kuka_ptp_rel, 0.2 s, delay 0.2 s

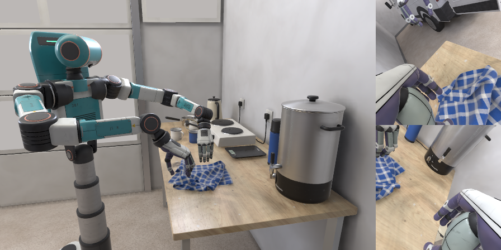R joints 80 24 -86 85 67 -54 23, 594 32 1069, -1 0 -100, 75 67 -1, 40, tips 15 20 122, 21 75 123, 4 75 123, -12 76 120, -27 77 107. L joints 55 65 -63 90 100 -54 -44, 518 310 1005, 1 0 -100, -55 83 0, 45, tips 15 -18 122, 21 -77 123, 4 -78 123, -12 -78 119, -28 -79 107. Torso joints 533. Camera 1087 -607 1478, -56 78 -28, 82 57 -2

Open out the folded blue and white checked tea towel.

R: PTP_REL {A1 0.04, A2 -2.52, A3 -1.15, A4 -3.59, A5 5.13, A6 2.20, A7 -8.94}
R: GRIP(39.4)
L: PTP_REL {A1 -3.49, A2 7.22, A3 -0.54, A4 6.70, A5 -1.23, A6 6.54, A7 5.76}
L: GRIP(45.1)
SET_torso({t1 -1.6})
